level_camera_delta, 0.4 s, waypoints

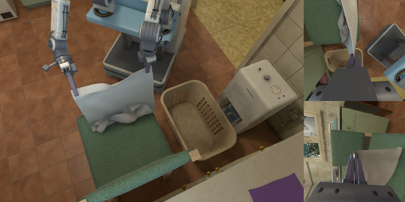R -302 799 418, 39 31 -87, -12 95 28, 2. L 10 779 543, -2 100 4, -41 -4 91, 2. Camera 1606, 4 90 44, 100 -4 0

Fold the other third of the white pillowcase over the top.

R484400538498500499498 L485398539501500500498
